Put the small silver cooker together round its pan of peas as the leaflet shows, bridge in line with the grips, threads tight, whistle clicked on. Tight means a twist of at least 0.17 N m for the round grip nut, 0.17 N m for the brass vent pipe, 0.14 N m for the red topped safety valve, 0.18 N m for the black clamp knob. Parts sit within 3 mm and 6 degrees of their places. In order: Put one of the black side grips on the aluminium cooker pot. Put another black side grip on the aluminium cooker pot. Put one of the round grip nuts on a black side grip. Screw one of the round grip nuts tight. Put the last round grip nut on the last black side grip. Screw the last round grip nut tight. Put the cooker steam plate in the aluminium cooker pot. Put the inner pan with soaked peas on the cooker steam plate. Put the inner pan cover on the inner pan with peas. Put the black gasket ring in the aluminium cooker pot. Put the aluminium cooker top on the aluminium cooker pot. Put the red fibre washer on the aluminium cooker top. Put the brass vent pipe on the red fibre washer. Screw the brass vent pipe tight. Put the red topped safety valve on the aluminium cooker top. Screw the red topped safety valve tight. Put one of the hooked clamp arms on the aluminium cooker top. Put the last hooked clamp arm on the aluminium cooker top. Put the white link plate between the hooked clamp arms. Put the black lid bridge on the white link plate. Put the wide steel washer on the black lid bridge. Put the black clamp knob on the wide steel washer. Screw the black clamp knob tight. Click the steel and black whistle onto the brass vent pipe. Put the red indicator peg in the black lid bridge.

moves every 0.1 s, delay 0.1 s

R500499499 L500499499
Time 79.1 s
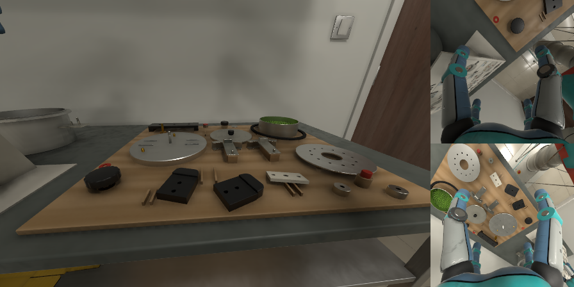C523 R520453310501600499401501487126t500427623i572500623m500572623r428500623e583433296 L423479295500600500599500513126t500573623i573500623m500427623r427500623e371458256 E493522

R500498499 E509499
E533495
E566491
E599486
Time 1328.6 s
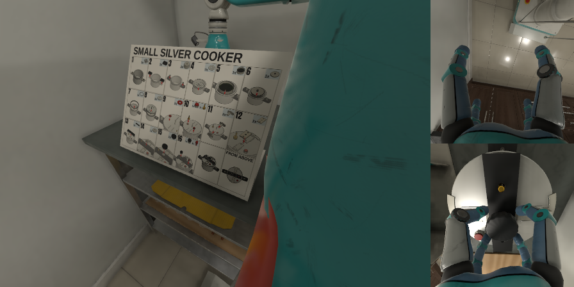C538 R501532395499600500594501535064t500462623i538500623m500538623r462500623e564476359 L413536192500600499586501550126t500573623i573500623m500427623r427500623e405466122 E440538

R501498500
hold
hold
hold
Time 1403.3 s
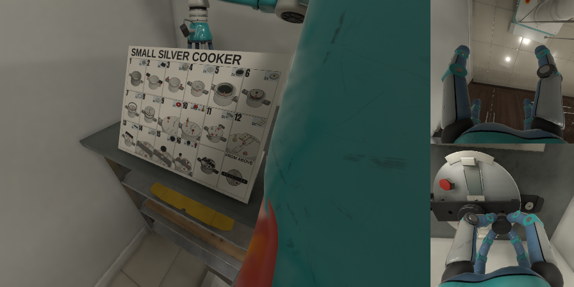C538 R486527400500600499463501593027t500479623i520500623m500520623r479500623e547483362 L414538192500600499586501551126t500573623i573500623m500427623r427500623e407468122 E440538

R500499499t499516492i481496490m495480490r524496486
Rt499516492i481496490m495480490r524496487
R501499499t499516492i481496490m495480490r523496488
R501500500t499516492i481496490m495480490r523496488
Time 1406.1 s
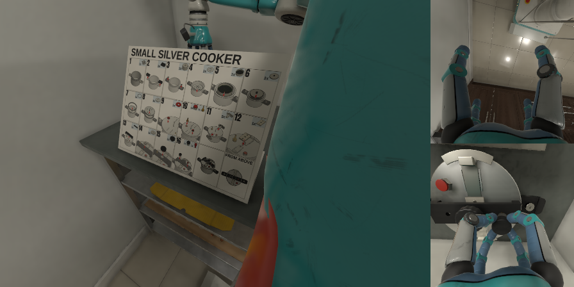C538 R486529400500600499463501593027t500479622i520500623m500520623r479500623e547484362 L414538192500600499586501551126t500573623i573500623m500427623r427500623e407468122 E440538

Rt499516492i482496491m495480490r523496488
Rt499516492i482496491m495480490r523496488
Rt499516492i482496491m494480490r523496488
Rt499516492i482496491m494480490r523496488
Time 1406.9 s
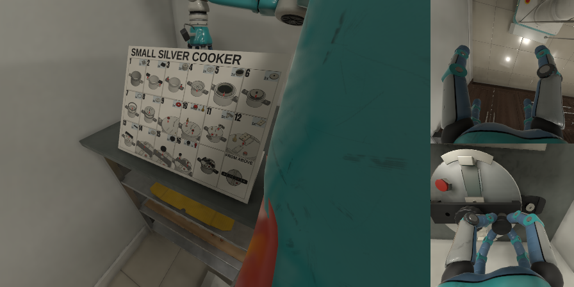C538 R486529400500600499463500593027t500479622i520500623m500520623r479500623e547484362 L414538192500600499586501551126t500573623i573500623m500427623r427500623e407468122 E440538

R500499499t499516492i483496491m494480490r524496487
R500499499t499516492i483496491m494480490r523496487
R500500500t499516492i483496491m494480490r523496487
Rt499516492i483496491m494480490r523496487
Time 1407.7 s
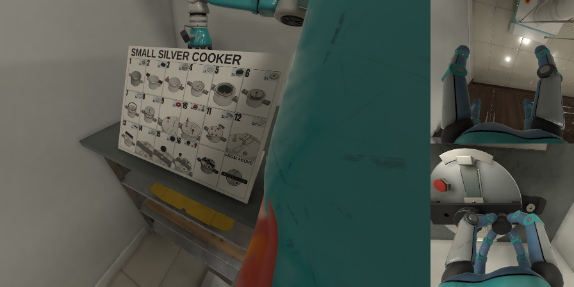C538 R486530400500600499463501593027t500479622i520500623m500520623r479500623e547485362 L414538192500600499586501551126t500573623i573500623m500427623r427500623e407468122 E440538

Rt499516492i483496491m494480490r524496487
R500499499t499516492i483496491m494480490r523496487
R500499499t499516492i483496491m494480490r523496487
R500500499t499516492i483496492m494480490r523496488
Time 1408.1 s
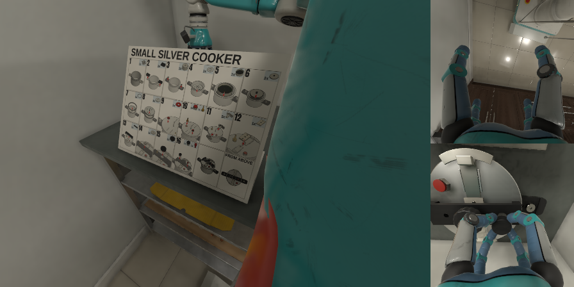C538 R486530400500600499463501593027t500479622i520500622m500520623r479500623e547485361 L414538192500600499586501551126t500573623i573500623m500427623r427500623e407468122 E440538

Rt499516492i483496492m494480490r523496488
R500500499t499516492i483496492m494480490r523496488
R500500499t499516492i483496491m494480490r523496487
R500500500t499516492i483496492m494480490r523496488
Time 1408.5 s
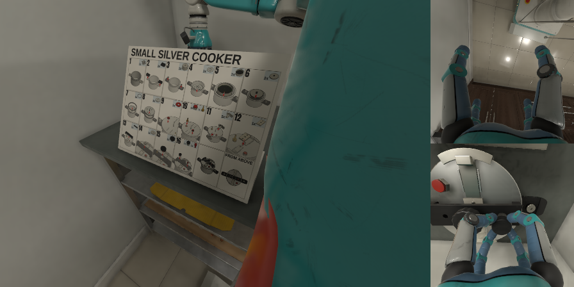C538 R488531404500600499464501593027t500479622i520500623m500520623r479500623e549486365 L415539196500600499587501550126t500573623i573500623m500427623r427500623e407469126 E440538

Rt499516492i483496492m494480490r523496488
Rt499516492i483496491m494480490r523496487
R500498499t499516492i483496491m494480490r523496487
Rt499516492i483496492m494480490r523496488
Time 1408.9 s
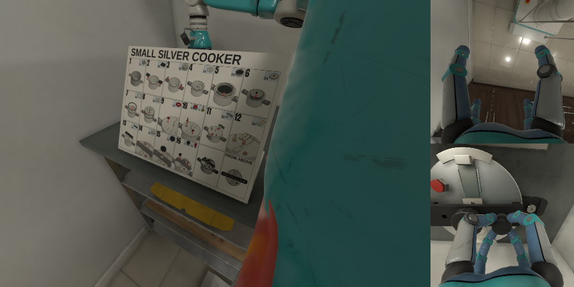C538 R485532400500600499463501593027t500479622i520500623m500520623r479500623e547486361 L414538192500600499586501551126t500573623i573500623m500427623r427500623e407468122 E440538

R500499499t499516492i483496492m494480490r523496488
R500500499t499516492i483496492m494480490r523496488
Rt499516492i483496492m494480490r523496488
R500500499t499516492i483496492m494480490r523496488
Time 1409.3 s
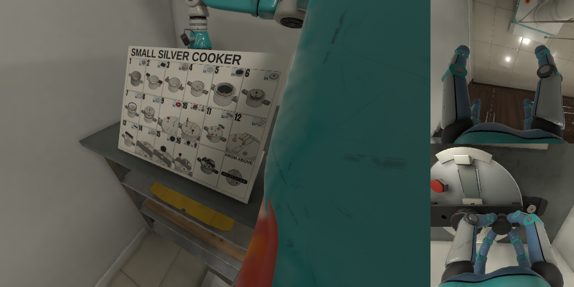C538 R485532400500600499463501593027t500479622i520500623m500520623r479500623e547486361 L414538192500600499586501551126t500573623i573500623m500427623r427500623e407468122 E440538

Rt499516492i483496492m494480490r523496488
Rt499516492i483496492m494480490r523496488
Rt499516492i483496492m494480490r523496488
Rt499516492i483496492m494480490r523496488
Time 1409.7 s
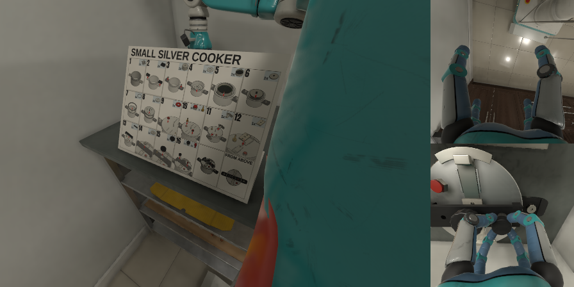C538 R485532400500600499463500593027t500479622i520500623m500520623r479500623e547486361 L414538192500600499586501551126t500573623i573500623m500427623r427500623e407468122 E440538

Rt499516492i483496492m494480490r523496488
Rt499516492i483496492m494480490r523496488
Rt499516492i483496492m494480490r523496488
Rt499516492i483496492m494480490r523496488
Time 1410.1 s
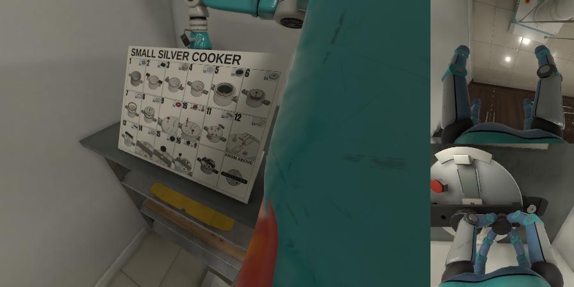C538 R485532400500600499463500593027t500479622i520500623m500520623r479500623e547486361 L414538192500600499586501551126t500573623i573500623m500427623r427500623e407468122 E440538

Rt499516492i483496492m494480490r523496488
Rt499516492i483496492m494480490r523496488
Rt499516492i483496492m494480490r523496488
Rt499516492i483496492m494480490r523496488
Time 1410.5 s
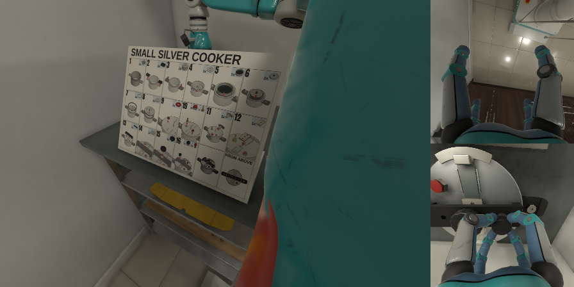C538 R485532400500600499463500593027t500479622i520500623m500520623r479500623e547486361 L414538192500600499586501551126t500573623i573500623m500427623r427500623e407468122 E440538

R500500499t499516492i483496492m494480490r523496488
R501500499t499516492i483496492m494480490r523496488
Rt499516492i483496492m494480490r523496488
R501501500t499516492i483496492m494480490r523496488
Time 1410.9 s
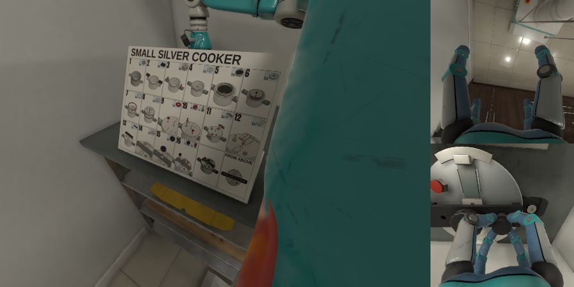C538 R485532400499600499463500593027t500479622i520500623m500520623r479500623e547486361 L414538192500600499586501551126t500573623i573500623m500427623r427500623e407468122 E440538

Rt499516492i483496492m494480490r523496487
Rt499516492i483496492m494480490r523496487
Rt499516492i483496492m494480490r523496487
Rt499516492i483496492m494480490r523496488
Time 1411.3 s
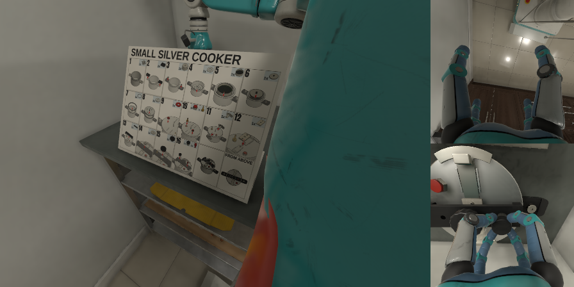C538 R486532400499600499463500593027t500479622i520500623m500520623r479500623e547486361 L414538192500600499586501551126t500573623i573500623m500427623r427500623e407468122 E440538

R501501500t499516492i483496492m494480490r523496488
Rt499516492i483496492m494480490r523496488
Rt499516492i483496492m494481490r523496488
R501502500t499516492i483496492m494481490r523496488
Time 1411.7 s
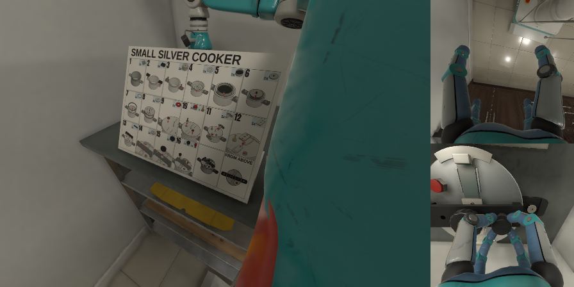C538 R486532400499600499463500593027t500479623i520500623m500520623r479500623e547486361 L414538192500600499586501551126t500573623i573500623m500427623r427500623e407468122 E440538

R501502499t499516492i483496492m494481491r523496488
Rt499516492i483496492m494481491r523496488
R501503499t499516492i483496492m494480491r523496488
Rt499516492i483496492m494480491r523496488
Rt499516492i483496492m493480491r523496488
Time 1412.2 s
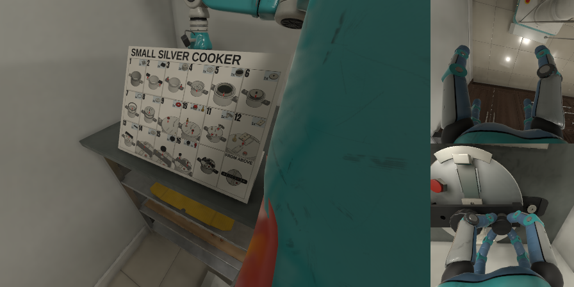C538 R486533400499600500463500593028t500479622i520500623m500520623r479500623e547486361 L414538192500600499586501551126t500573623i573500623m500427623r427500623e407468122 E440538

Rt499516492i483496492m493480490r523496488
Rt499516492i484496492m493480490r523496488
Rt499516492i484496492m493480491r523496488
Rt499516492i484496492m493480491r523496488
Rt499516492i484496492m493480491r523496488
Rt499516492i484496492m493480490r523496488
Rt499516492i484496492m493480490r523496488
Rt499516492i484496492m493480490r523496488
Rt499516492i484496492m493480491r523496488
Rt499516492i484496492m493480491r523496488
R501502500t499516492i484496492m493480491r523496488
Rt499516492i484496492m493480490r523496488
Rt499516492i484495493m493481491r523496488
R501501500t499516492i484495493m493481491r523496488
Rt499516492i484495492m493481491r523496488
Rt499516492i484495492m493481491r523496488
Rt499516492i484495492m493481491r523496488
Rt499516492i484495492m493481491r523496488
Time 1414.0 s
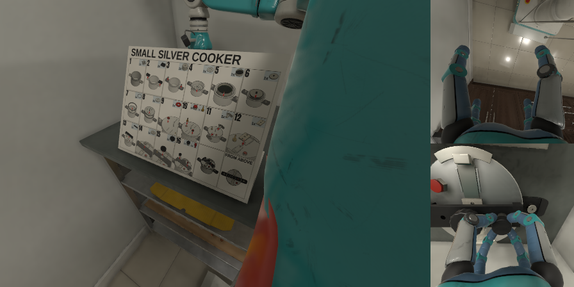C538 R486532400499600499463500593028t500479622i520500623m500520623r479500623e547486361 L414538192500600499586501551126t500573623i573500623m500427623r427500623e407468122 E440538

Rt499516492i484495492m493481491r523496488
Rt499516492i484495492m493481491r523496488
Rt499516492i484495492m493481491r523496488
Rt499516492i484495492m493481491r523496488
Rt499516492i484495492m493481491r523496488
Rt499516492i484495492m493481491r523496488
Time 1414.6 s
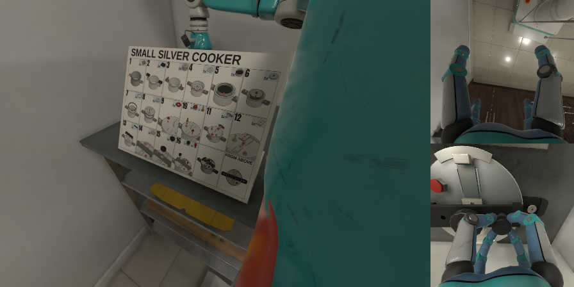C538 R486532400499600499463500593028t500479622i520500622m500520623r479500623e547486361 L414538192500600499586501551126t500573623i573500623m500427623r427500623e407468122 E440538

Rt499516492i484495493m493481491r523496488
Rt499516492i484495493m493481491r523496488
Rt499516492i484495492m493481491r523496488
Rt499516492i484495492m493481491r523496488
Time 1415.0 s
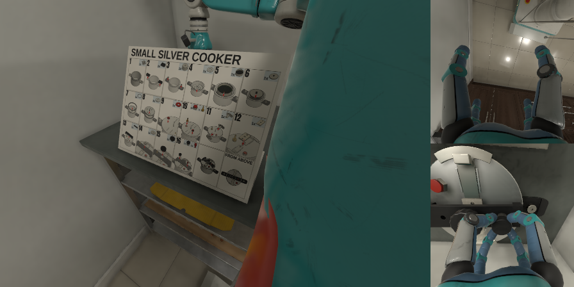C538 R486532400499600499463500593028t500479622i520500623m500520623r479500623e547486361 L414538192500600499586501551126t500573623i573500623m500427623r427500623e407468122 E440538

Rt499516492i484495492m493481491r523496488
Rt499516492i484495492m493481491r523496488
Rt499516492i484495493m493481491r523496488
R501500500t499516492i484495493m493481491r523496488
